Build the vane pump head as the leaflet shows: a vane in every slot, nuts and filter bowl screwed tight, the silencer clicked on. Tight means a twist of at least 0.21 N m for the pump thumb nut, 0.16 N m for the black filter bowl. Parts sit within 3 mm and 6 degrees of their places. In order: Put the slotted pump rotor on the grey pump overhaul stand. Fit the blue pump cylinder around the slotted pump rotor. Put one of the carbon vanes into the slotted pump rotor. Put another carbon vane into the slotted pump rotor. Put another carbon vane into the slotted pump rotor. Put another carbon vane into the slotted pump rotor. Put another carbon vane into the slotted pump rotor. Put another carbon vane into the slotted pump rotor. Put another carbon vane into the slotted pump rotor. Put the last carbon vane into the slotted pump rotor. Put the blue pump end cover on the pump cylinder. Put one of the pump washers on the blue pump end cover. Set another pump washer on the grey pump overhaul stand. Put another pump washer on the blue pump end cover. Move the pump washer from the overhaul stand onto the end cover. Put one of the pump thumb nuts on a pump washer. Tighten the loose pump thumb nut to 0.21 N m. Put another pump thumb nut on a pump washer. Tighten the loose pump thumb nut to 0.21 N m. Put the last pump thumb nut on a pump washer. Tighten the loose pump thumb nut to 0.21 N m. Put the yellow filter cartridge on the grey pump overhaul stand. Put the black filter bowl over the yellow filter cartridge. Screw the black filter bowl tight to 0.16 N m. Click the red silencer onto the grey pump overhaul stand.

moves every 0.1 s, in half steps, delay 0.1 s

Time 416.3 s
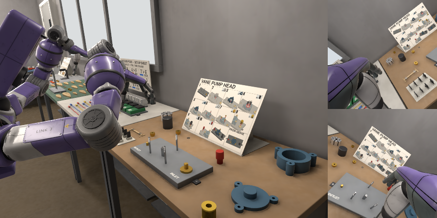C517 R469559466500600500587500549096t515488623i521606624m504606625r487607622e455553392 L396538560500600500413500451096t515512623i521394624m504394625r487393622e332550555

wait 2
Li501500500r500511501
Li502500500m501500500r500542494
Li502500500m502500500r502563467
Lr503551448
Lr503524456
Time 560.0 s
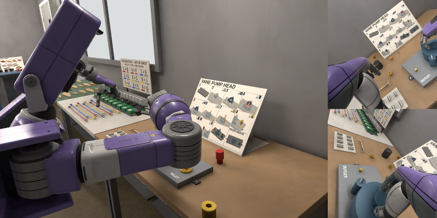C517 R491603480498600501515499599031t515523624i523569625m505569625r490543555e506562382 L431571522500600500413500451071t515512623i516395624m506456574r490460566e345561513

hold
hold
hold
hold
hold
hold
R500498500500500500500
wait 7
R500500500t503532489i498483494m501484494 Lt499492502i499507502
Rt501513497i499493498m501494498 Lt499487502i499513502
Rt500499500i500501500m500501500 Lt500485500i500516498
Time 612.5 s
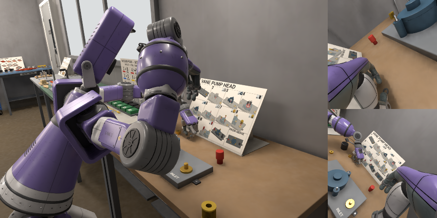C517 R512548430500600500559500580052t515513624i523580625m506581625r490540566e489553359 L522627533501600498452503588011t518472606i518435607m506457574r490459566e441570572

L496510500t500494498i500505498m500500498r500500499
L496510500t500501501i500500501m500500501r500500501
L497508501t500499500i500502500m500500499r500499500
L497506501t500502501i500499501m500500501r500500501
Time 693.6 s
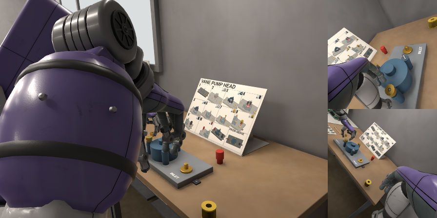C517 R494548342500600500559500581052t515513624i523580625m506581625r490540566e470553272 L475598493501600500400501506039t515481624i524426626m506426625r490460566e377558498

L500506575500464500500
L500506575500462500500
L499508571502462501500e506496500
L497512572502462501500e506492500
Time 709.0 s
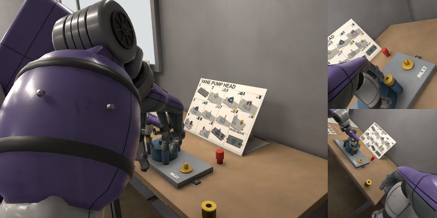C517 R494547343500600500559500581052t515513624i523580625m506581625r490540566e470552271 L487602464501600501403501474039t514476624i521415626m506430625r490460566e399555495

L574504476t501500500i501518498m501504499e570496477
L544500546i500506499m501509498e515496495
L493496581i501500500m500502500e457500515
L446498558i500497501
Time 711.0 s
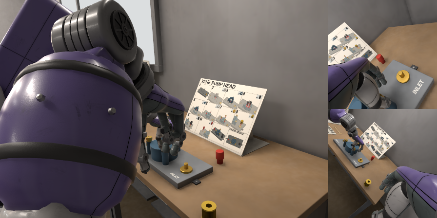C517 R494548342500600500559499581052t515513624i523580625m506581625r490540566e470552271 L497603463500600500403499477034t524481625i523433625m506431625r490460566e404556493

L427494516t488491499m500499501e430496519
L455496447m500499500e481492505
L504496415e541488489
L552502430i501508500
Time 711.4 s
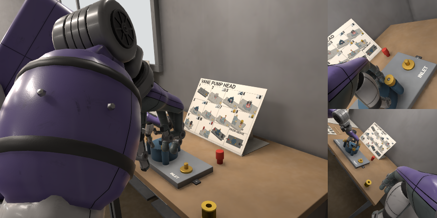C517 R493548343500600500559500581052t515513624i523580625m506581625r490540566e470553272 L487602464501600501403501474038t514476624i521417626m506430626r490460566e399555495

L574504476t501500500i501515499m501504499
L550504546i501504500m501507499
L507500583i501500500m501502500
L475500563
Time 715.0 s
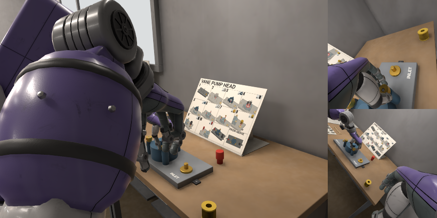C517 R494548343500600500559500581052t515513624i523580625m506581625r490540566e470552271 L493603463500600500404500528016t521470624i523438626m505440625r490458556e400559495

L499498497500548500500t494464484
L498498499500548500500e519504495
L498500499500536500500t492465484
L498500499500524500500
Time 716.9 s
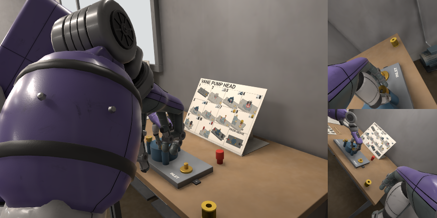C517 R494548342500600500559500581052t515513624i523580625m506581625r490540566e470553271 L492603462500600499423500564017t519471625i524440625m506437625r489457555e403561494

Lt499501500i499499500m500498500
Lt498501500i499498500m500498500
Lt498502500i500498500m500498500
Lt497506499i500492500m500493500r500501503
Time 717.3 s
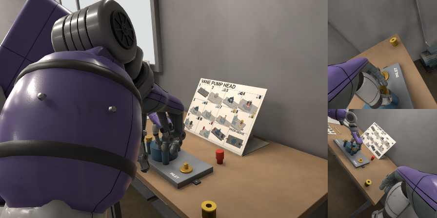C517 R494548342500600500559500581052t515513624i523580625m506581625r490540566e470553271 L492603462500600499423500564023t519474625i524438625m506434626r489457555e403561494

Lt496510499i500487500m500491500r500501505
Lt496508499r500501506
Lt498503500i500495500r501501506
Lr501501505
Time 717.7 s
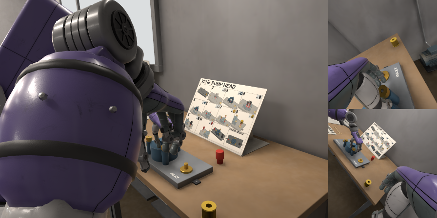C517 R494548342500600500559500581052t515513624i523580625m506581625r490540566e470553272 L492603462500600499423500564042t515482624i524425625m506426626r490459562e404561494

Lt500498501r500501504
L499494502m500501500r500501502
L501480503t500499500
L506466496
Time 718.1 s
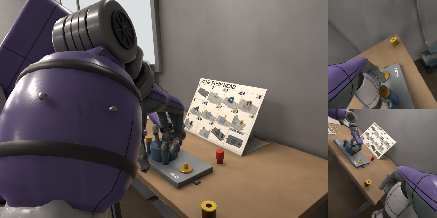C517 R494548342500600500559500581052t515513624i523580625m506581625r490540566e470553272 L492601463500600499423500564039t515481625i524426625m506426626r490460566e404560494

L513462473501498498500
L521466448
L531474424502496501500
L537482409e551474475
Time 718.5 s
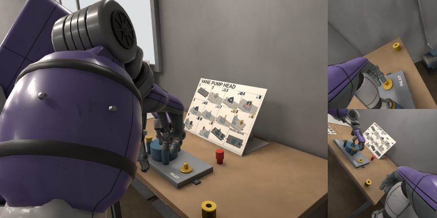C517 R494547342500600500559500581052t515513624i523580625m506581625r490540566e470553272 L496594453500600500422500563039t515480624i524426625m506426626r490460566e409557491

L540490406500494500500
L541496409498494499500
L545504406500494500500
L545504404501494498500e566486454
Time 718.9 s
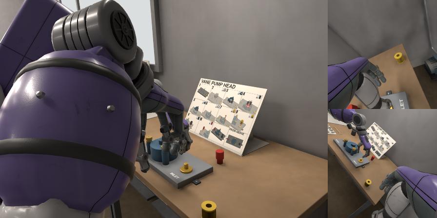C517 R494548342500600500559500581052t515513624i523580625m506581625r490540566e470552271 L505593434500600500420500560039t515480624i524426625m506426626r490460566e422554484

L545502400501494498500e564482448
L542500403e559486446
L542500403500496500500e562490437
L541510404500494500500e559496433
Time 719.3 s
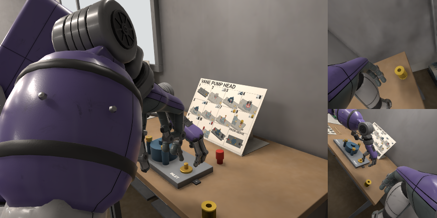C517 R494547342500600500559500581052t515513624i523580625m506581625r490540566e470553271 L514594412500600500418499557039t515480624i524426625m506426626r490460566e436550471

L538522412501494498500e552502435
L532536420499496497500e543508442
L523556438498496499500
L515566458500496500500
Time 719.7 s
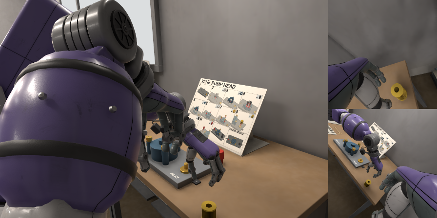C517 R494548342500600500559500581052t515513624i523580625m506581625r490540566e470553272 L521601396500600500416500554039t515480624i524426625m506426626r490460566e446552459

L509564478501496498500
L506544491
L501524498
L500506500
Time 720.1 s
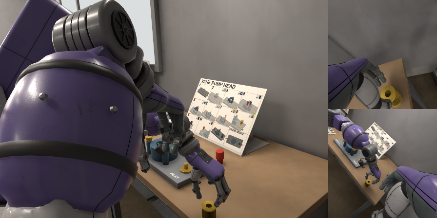C517 R494548342500600500559500581052t515513624i523580625m506581625r490540566e470553272 L523611393500600501415500552039t515480624i524426625m506426626r490460566e447557456

hold
hold
L503516499499498502500t500505500i500495501m500495500
L503530497t500510500i500490501m500489500
L503534499
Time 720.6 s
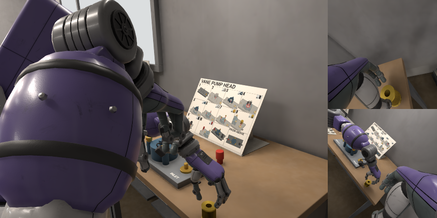C517 R494548342500600500559500581052t515513624i523580625m506581625r490540566e470553272 L523613392499600500414499552044t515483624i524423625m506424626r490460566e448559456

L500528500
L497516501
hold
L500500500
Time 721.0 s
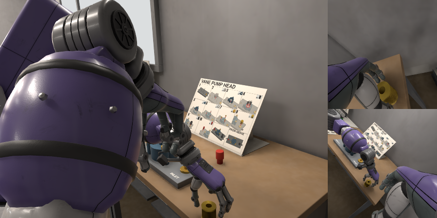C517 R494548342500600500559500581052t515513624i523580625m506581625r490540566e470553272 L523618392499600500414499552059t515490624i524416626m506416626r490460566e448561456

hold
Lt500496500i500502500m500503500
Lt500493500i500504500m500505500
Lm500505500
Lt500495500i500504500m500505500
Lt500496500i500505500m500506500
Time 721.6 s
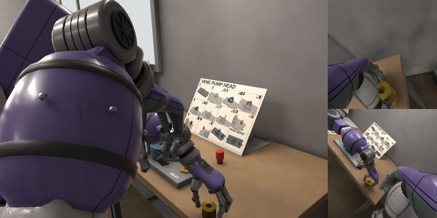C517 R494548342500600500559500581052t515513624i523580625m506581625r490540566e470553272 L523618392500600500414499552049t515484624i524420626m506420626r490460566e448562456

Li500506500m500506500
Lt500497500i500506500m500506500
Lt500496500i500506500m500506500
Li500507500m500506500
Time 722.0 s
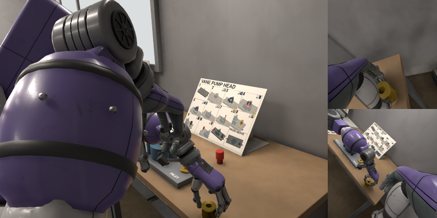C517 R494548342500600500559500581052t515513624i523580625m506581625r490540566e470553272 L523618392500600500414499552038t515481624i524427626m506428626r490460566e448562456

Lt500501500i500507500m500501500
Lt500496499i500503499m500503499
Lt501486497i499505498m500506497r500500498
Lt502478495i499507497m500509496r500500497
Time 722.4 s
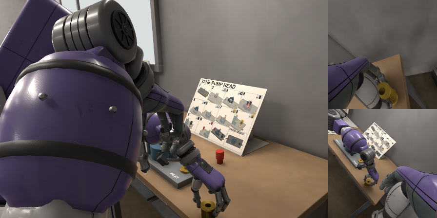C517 R494548342500600500559500581052t515513624i523580625m506581625r490540566e470553272 L523618392500600500414499552035t515481624i524431626m506430626r490460566e448562456

Lt501483497m500507498
L500498500i499507499r500500497
L502482501498498499500m500508498r500500497e499484502
L501464503498492499500
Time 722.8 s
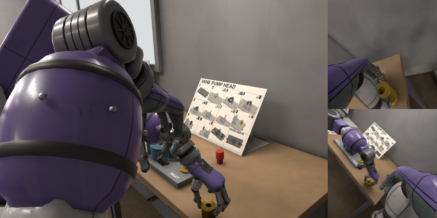C517 R494548342500600500559500581052t515513624i523580625m506581625r490540566e470553272 L523617392499600500414499552033t515478624i524431625m506430625r490460562e448560456

L497446514500480500500i499508498r500499497
L493434527502470501500
L491436544500466500500t501484497m500509497r500499497
L487444558500464500500t501482496i498508498m500510497r500499498
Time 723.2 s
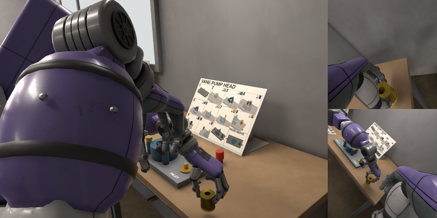C517 R494548342500600500559500581052t515513624i523580625m506581625r490540566e470553272 L522606396500600500407500537033t515479624i524431625m506430625r490459558e445552459

L486458572500462500500t501479495i498509498r500499498e470462536
L484468578500462500500t501478494i498510497m500511496r500499499e469464535
L484480582500462500500r500499499
L483490579501462503500
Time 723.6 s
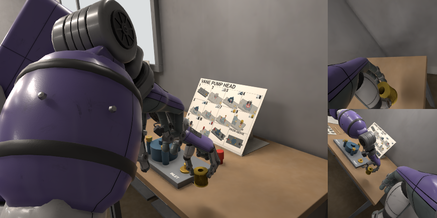C517 R494548342500600500559500581052t515513624i523580625m506581625r490540566e471553272 L519597411500600500401500510032t515478624i524431625m506431625r490458556e438545467

L483492579501462503500
L483496579500462500500
L481500583500462500500e468492530
L481504583502462501500e470492527
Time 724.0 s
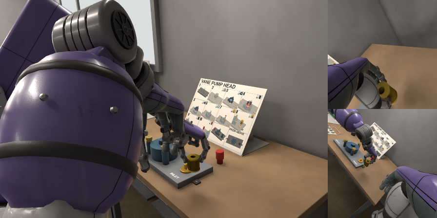C517 R494548342500600500559499581052t515513624i523580625m506581625r490540566e470553272 L515596428500600499402500483032t515478624i524431625m506431625r490457556e432544474

L483508584502462501500e473496524
L485512580502464501500e473502524
L490518561500472500500e482506517
L495528535500482500500
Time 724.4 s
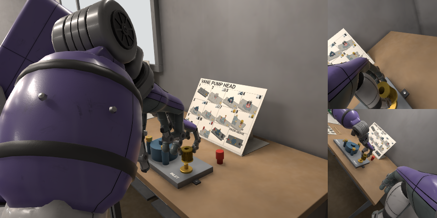C517 R494547342500600500559500581052t515513624i523580625m506581625r490540566e470553271 L512598445500600500409500458032t515478624i524431625m506431625r490457556e427544479

L498522516500490500500
L500508504502496501500
hold
hold
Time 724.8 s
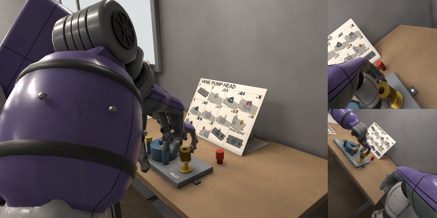C517 R494548342500600500559500581052t515513624i523580625m506581625r490540566e470553271 L512601448500600500412500452032t515478624i524431625m506431625r490457556e427545479

L500502500
L500506500
L501510498501500503500
L502510496
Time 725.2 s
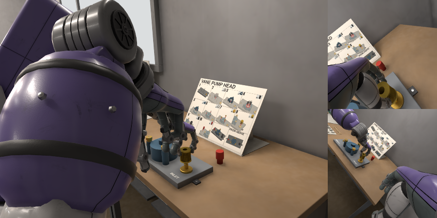C517 R494548342500600500559500581052t515513624i523580625m506581625r490540566e470553271 L512602448500600500412500452032t515478624i524431625m506431625r490457556e427546479

L503510499
L502508501
L502508501
L500508500
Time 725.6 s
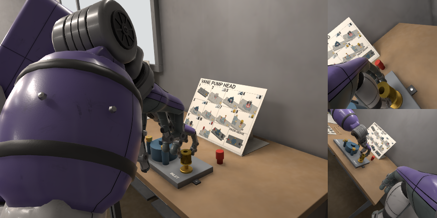C517 R494548342500600500559500581052t515513624i523580625m506581625r490540566e470553271 L512604448499600501412499452032t515478624i524431625m506431625r490457556e428546478

L500508500
L498510499
L500512500
L500512500
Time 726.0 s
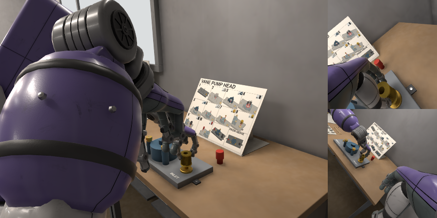C517 R494548342500600500559500581052t515513624i523580625m506581625r490540566e470553271 L512606448499600501412499452032t515478624i524431625m506431625r490457556e428548478

L500510500
L497510501
L499510502
L499510502
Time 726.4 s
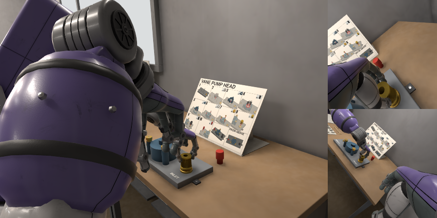C517 R494548342500600500559500581052t515513624i523580625m506581625r490540566e470553271 L512608448499600501412499452032t515478624i524431625m506431625r490457556e428549479

L500510500t500479495i499510498
L498510499
L500508500
L500506500
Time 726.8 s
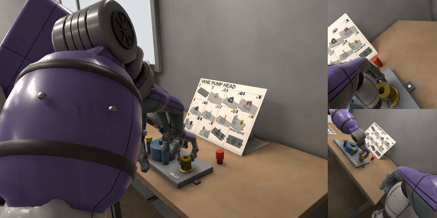C517 R494548342500600500559500581052t515513624i523580625m506581625r490540566e470552271 L512610448499600501412500452032t515478624i524432625m506431625r490457556e428550479

hold
hold
L500500500
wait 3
Lt500487497i499505499m500507498
Lt500498500i500501500m500501500
Lt500501500i500499500m500499500
Lt500501500i500499500m500499500
Lt500502500i500498500m500498500
Lt500502500i500497500m500498500
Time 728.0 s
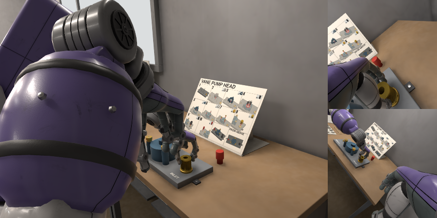C517 R494548342500600500559500581052t515513624i523580625m506581625r490540566e470553271 L512610448499600501412499452037t515481624i525430626m506428626r490457556e428550479

Lt500507500i500490500m500492500r500501503
Lt500507500i499490500m500491500r500502506
Lt500505500r500503507
Lr500501506
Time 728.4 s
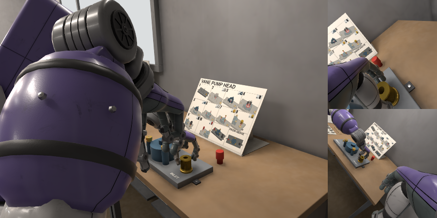C517 R494548342500600500559500581052t515513624i523580625m506581625r490540566e470553271 L512610448499600501412499452053t515487624i524420626m506420626r490459561e428550479

Lr500500504
Lr500500503
L500494500
L500480500
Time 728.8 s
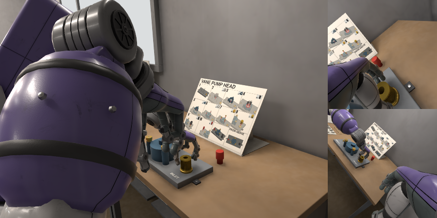C517 R494548342500600500559500581052t515513624i523580625m506581625r490540566e470553271 L512609448499600501412499452054t515488624i524419626m506419626r490460566e428550479

L498462506
L492444519500498500500
L483440541500496500500
L473446571500494500500e452472528
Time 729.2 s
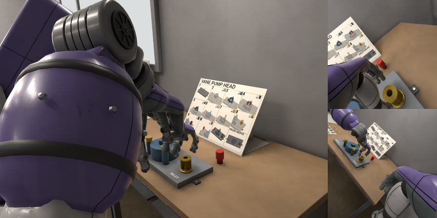C517 R494548342500600500559500581052t515513624i523580625m506581625r490540566e470553271 L510599452499600501413500451054t515488624i524419626m506419626r490460566e425545481

L465464596500492500500
L465480602500492500500
L465492602500492500500
L463498602500492500500e440508530
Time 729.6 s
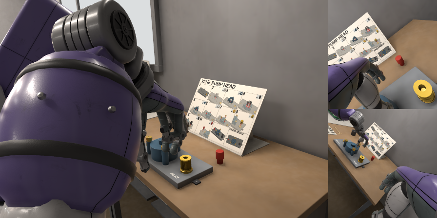C517 R494548342500600500559500581052t515513624i523580625m506581625r490540566e470553271 L503594473499600501416500446054t515488624i524419626m506419626r490460566e412545488

L461498607500492500500e442506526
L463494608500492500500e449504520
L465494609500492500500
L459498611500490500500
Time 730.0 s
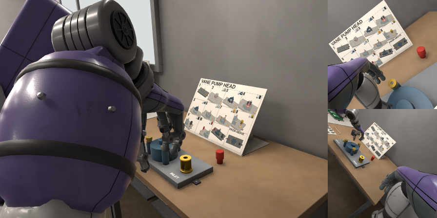C517 R494548342500600500559500581052t515513624i523580625m506581625r490540566e470553271 L495593496499600500419500441054t515488624i524419626m506419626r490460566e400546493

L456500607500492500500
L455504611500492500500
L458504610500492500500e469506507
L461502607500492500500
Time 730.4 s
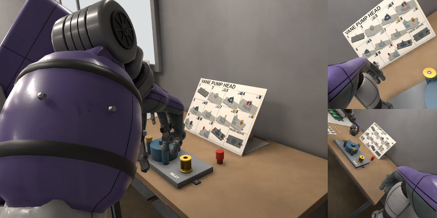C517 R494547342500600500559499581052t515513624i523580625m506581625r490540566e470553271 L486594519499600500423499436054t515488624i524419626m506419626r490460566e392549496

L462506605501492498500
L467522597501492498500
L474538580500492500500
L484546550500494500500
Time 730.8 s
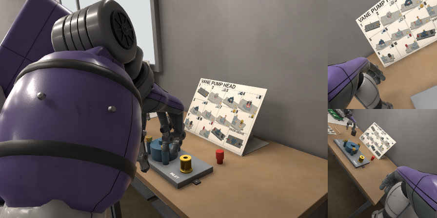C517 R494547342500600500559499581052t515513624i523580625m506581625r490540566e470553271 L479598539500600499426499432054t515488624i524419626m506419626r490460566e391552496

L491542527
L495524511503498499500
hold
hold
